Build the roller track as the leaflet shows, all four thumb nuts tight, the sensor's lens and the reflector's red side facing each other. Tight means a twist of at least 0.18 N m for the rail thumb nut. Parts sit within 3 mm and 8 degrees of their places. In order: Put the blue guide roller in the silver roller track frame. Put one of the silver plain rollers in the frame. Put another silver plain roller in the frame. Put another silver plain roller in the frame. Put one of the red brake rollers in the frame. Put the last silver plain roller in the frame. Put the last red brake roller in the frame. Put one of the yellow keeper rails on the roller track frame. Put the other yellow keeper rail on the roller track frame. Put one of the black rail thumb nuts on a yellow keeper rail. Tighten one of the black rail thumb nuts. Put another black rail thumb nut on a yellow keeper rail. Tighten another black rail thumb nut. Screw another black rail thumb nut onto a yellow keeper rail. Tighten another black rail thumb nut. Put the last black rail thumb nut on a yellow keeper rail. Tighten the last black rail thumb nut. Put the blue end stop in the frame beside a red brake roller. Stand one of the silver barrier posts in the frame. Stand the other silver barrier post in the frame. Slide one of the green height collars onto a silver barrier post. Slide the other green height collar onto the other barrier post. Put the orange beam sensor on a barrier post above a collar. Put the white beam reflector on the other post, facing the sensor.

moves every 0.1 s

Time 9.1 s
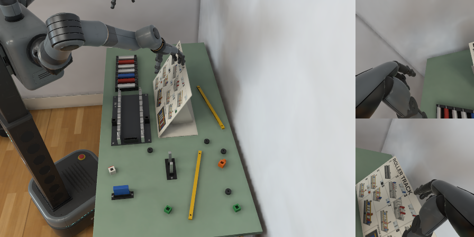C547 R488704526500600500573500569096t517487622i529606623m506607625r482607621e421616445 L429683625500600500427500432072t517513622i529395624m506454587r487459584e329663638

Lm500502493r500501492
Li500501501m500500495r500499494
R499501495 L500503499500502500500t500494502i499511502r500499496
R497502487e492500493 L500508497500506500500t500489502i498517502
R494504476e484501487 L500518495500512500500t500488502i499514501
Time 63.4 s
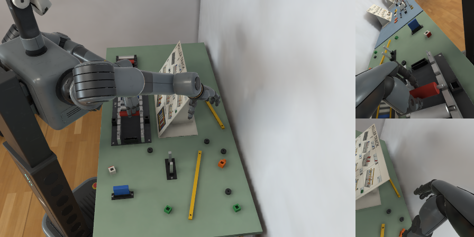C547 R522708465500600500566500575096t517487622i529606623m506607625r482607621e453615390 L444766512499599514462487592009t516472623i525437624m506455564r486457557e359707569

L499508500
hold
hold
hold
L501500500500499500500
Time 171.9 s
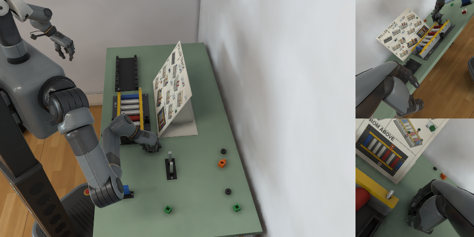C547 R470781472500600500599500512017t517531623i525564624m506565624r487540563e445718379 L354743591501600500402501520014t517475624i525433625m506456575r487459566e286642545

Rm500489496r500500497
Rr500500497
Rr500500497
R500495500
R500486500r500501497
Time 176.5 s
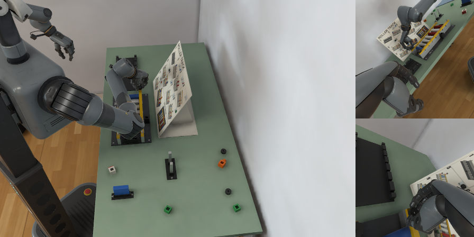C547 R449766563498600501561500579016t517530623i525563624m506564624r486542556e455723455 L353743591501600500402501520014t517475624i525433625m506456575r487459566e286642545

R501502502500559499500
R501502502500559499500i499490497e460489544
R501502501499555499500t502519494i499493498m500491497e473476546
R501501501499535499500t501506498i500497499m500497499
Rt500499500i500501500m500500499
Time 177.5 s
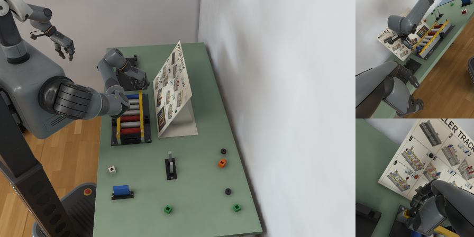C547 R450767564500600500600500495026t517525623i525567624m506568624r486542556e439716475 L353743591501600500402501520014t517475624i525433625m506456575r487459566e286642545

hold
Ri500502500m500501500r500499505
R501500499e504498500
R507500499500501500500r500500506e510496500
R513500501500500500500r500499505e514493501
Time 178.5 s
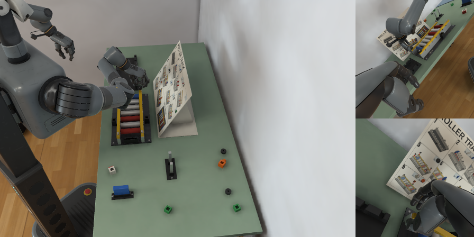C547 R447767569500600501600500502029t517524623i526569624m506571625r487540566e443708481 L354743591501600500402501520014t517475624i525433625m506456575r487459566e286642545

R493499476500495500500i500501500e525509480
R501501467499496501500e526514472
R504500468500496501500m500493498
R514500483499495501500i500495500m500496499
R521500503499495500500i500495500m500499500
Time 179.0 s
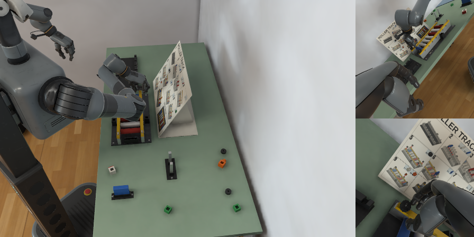C547 R451767557500600501599500511029t517524623i526571625m506569624r487540566e455713469 L354743591501600500402501520014t517475624i525433625m506456575r487459566e286642545

R514501525500496500500i500499500 L499501501
R500500538500496500500
R484499530501495500500
R476500511500496500500t506508500
R483500489500496500500t502503500e506504492
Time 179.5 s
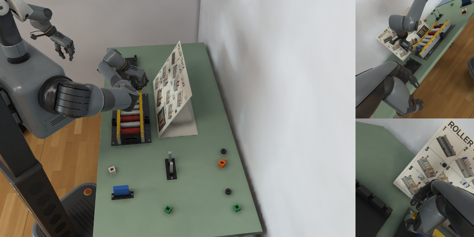C547 R446767569499600500598501520030t517524624i526570624m506570625r487540566e449709477 L353744592501600499402501520014t517475624i525433625m506456575r487459566e286642545

R498499474501495500500t500501500
R508501467500495500500
R510501468500496500500m500492498
R517501485499496500500t500499500 L500499499
R521499508500496500500i500496500m500499500
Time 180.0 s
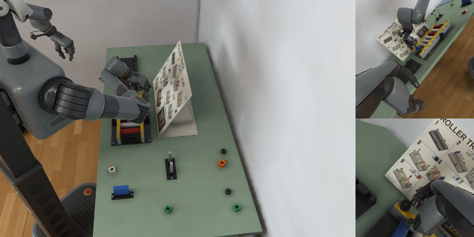C547 R452767557500600501596500528029t517524624i526570625m506569624r487540566e460712465 L354743591501600500402501520014t517475624i525433625m506456575r487459566e286642545

R510500528500496500500i500499500m500501500 L499501501
R492501537500495500500
R477499526500495500500t504503500m500501500e482492523
R474499508500496500500t507509500e492497509
R485500488500495500500t502504500
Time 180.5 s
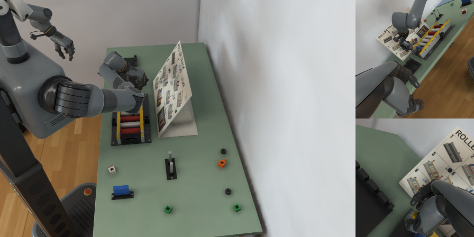C547 R445767568499600500593500537030t517523624i526570625m506570624r487540566e455708474 L353744592501600499402501520014t517475624i525433625m506456575r487459566e286642545

R502500474501495500500t500501500e516511475
R514500468500496500500e520512468
R516501470500496501500m500492499e521508470 L502498498
R520501488499496500500
R519500510500496500500i500496499m500499500
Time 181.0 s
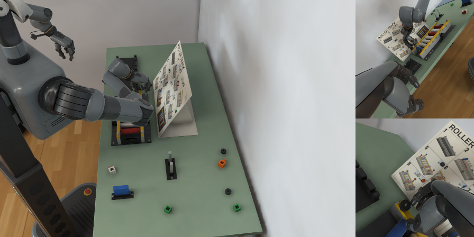C547 R453767558500600501589500545029t517524624i526570625m506569625r487540566e464712461 L354743591501600500402501520014t517475624i525433625m506456575r487459566e286642545

R505500529500496500500i500499500 L499501501
R486500536500495500500m500501500
R472499523500495500500
R472499503500496500500t508510500e493500506 L499501501
R488500485501495500500t503504500
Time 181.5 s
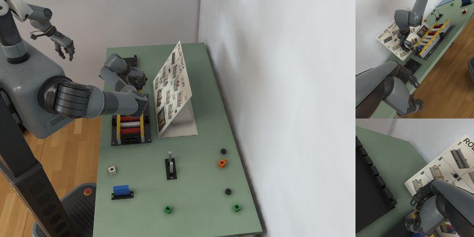C547 R444767567499600500585500553030t517524624i526570625m506570625r487540566e458710470 L353744592501600499402501520014t517475624i525433625m506456575r487459566e286642545

R508500475501495500500t501501500
R519501470500496500500t499499500
R520501473499496500500m500493498
R521501492499496500500 L501499499
R517500515500496500500i500496499m500499500e504491506
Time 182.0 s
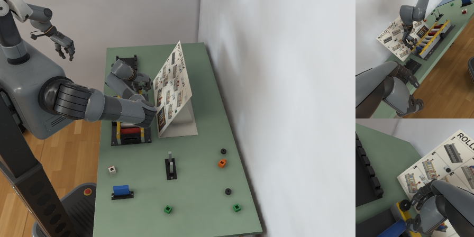C547 R454767559500600501580500560030t517523624i526570625m506569624r487540566e467710458 L354743591501600500402501520014t517475624i525433625m506456575r487459566e286642545

R500500529500496500500i500499500e492491522
R480500532500495500500e482495528 L498501502
R469499517500495501500m500501500e485500517
R471499499501495500500t508509500e495503502
R490501483500495500500t503504500 L500500500
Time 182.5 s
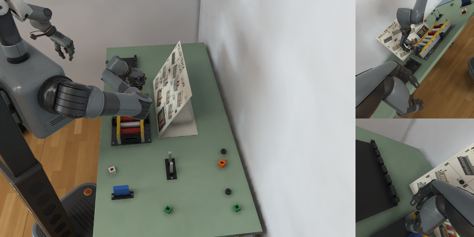C547 R444767567499600500575500566031t516522624i526570625m506570624r487540566e463708466 L353744591501600500402501520014t517475624i525433625m506456575r487459566e286642545

R512500477500496500500t501501500
R524500474500496500500t499500500
R525501477500496500500m500493499 L502499498
R523501495499496500500m500496499
R514500517500496500500m500499500
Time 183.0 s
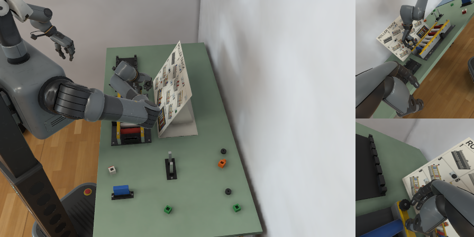C547 R455767559500600501568500573030t517523624i526570625m506569624r487540566e471708456 L354743591501600500402501520014t517475624i525433625m506456575r487459566e286642545

R494499529500495500500e491493523
R474500529500495500500e485496527 L499501502
R467500512501495500500
R472499494501496500500t507509499
R494500481500496500500t502504499
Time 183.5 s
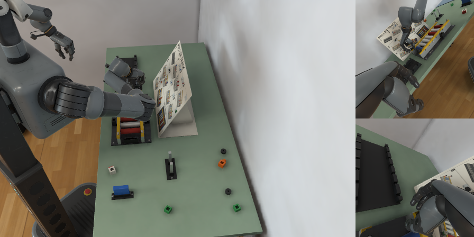C547 R443767565500600501561500579030t517524624i526570625m506570625r487540566e466708463 L353744591501600500402501520014t517475624i525433625m506456575r487459566e286642545

R516500478500495500500t501501500
R528501478500496500500
R528501482500496501500m500493498e519492478
R524501499499496500500 L501499499
R512500519499496500500i500495499m500499500
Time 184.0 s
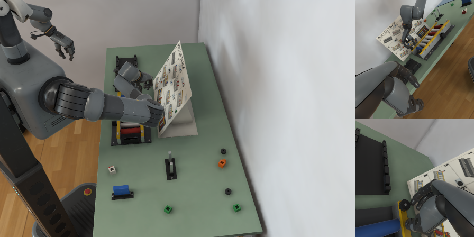C547 R455767560500600501554499584030t517524624i526570625m506569624r487540566e474705454 L354743591501600500402501520014t517475624i525433625m506456575r487459566e286642545

R490500527500495500500i500499500
R470500524500495500500 L498501501
R465500505500495500500
R470499490501496500500t508509500e499503497
R486500487501498500500t502504499
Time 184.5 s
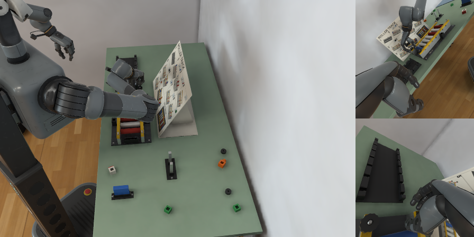C547 R443767565500600500547500588030t517523624i526570625m506570625r487540566e470706460 L353743591501600500402501520014t517475624i525433625m506456575r487459566e286642545

R496500494t500501500
hold
Rt499499500
R502500499
R512500493499498500500 L500500500
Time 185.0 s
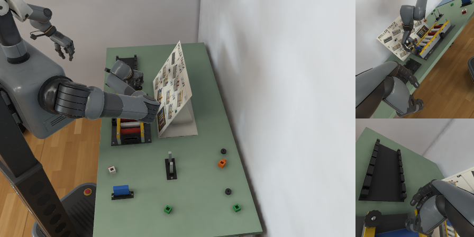C547 R443767563499600501546499589030t517523624i526570625m506571625r487540566e470706459 L353743591501600500402501520014t517475624i525433625m506456575r487459566e286642545

R523500487500496500500
R533501484500496500500m500497499 L502499499
R532501486500496500500m500493498
R524501502499496500500
R507499521500496500500i500496499m500499500e497492517
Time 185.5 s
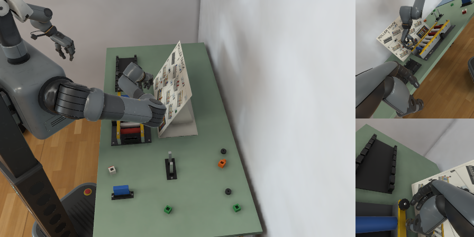C547 R456767561499600501538500592030t517523624i526570625m506569624r487540566e477703452 L354743591501600500402501520014t517475624i525433625m506456575r487459566e286642545

R484500526500496500500m500501500
R466500519500495500500 L498502502
R465499500500495500500i500501500
R475499484501495500500t507508500
R501501480500495500500 L499499499
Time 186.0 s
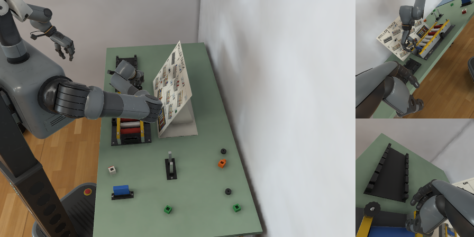C547 R443767562499600501530499595031t517523624i526570625m506572625r487540566e473703458 L353744591501600500402501520014t517475624i525433625m506456575r487459566e286642545

R521500485500495500500t501501500e515491483
R533501489500496500500e516488485 L501499500
R533501493500496500500m500492499
R523501507499496500500 L502499499
R506499521500496500500t499500500i499494499m500499500 L502499499
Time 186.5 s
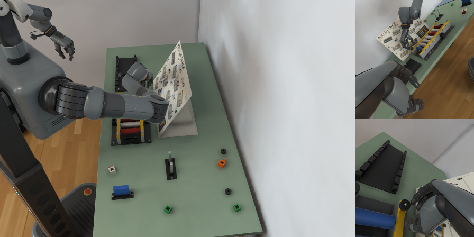C547 R456767562499600501521499598030t517523624i526571625m506569625r487540566e479699453 L354743591501600500402501520014t517475624i525433625m506456575r487459566e286642545

R481499522500496500500i500498500
R464500512500496500500
R466500494500495500500i500501500 L498501500
R478499481501495500500t506508500e505501488 L498500499
R504500481500496500500t502503500
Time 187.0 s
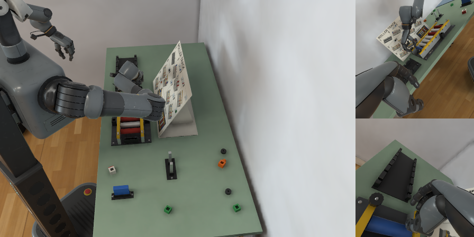C547 R444767561500600501512499599030t517523624i526570624m506571625r487540566e476700456 L353743591501600500402501520014t517475624i525433625m506456575r487459566e286642545

R523500489500495501500
R534501495500495500500 L501500500
R535501499499496500500m500493498
R523501510499497500500i500496500m500495499 L502499499
R503500521500496500500i499494500m500499500 L502499499
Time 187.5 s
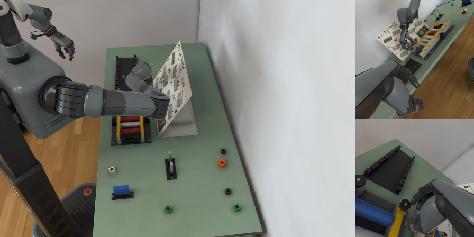C547 R456767562499600500504500600030t517524624i526571625m506570624r487540566e481695454 L354743591501600500402501520014t517475624i525433625m506456575r487459566e286642545

R478499518500495500500i500498500
R463499506500496500500m500501500e492504511
R467499488501496500500i500501500m500501500e501503496 L498500500
R478499477501495500500t508505500e507502485
R507500482500495500500 L498499499
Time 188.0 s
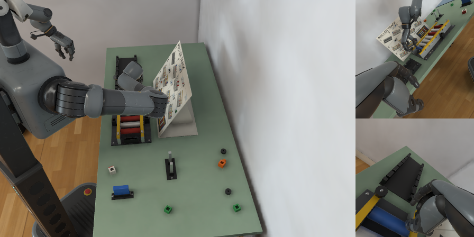C547 R444767560500600501495499600031t517523624i526570625m506571625r487540566e479696456 L353743591501600500402501520014t517475624i525433625m506456575r487459566e286642545

R522500494500495501500t501501500
R520501505499496500500
R511502510499497499500t499503500i500497500m500497499
R502500507500498500500t499506500i500499500 L502500500
R501499502m500502500
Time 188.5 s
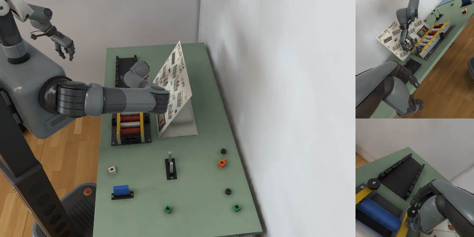C547 R450767563499600500488500599027t517527624i525569625m506572625r487540566e481692457 L354743591501600500402501520014t517475624i525433625m506456575r487459566e286642545

Rt500505500
R499500501t500502499i500498499m500498499
R499500501t501510497i499493499m500494499r500500499 L500500500
Rt502519493i499489497m500489497r500500497
Rt503526490i499487496m500488496
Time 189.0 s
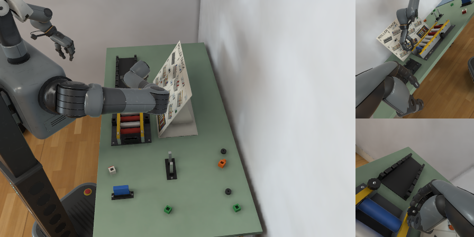C547 R449767562499600500488500599018t516531623i525565624m506565623r487541565e480692457 L354743591501600500402501520014t517475624i525433625m506456575r487459566e286642545

R499499501500503500500r500500497
R499499502500522500500t504525491i499487496m500493498r500500497
R499499503500544500500
R500499503501556500500r500500497e474534508
R501499503501559499500t508525491r500500497
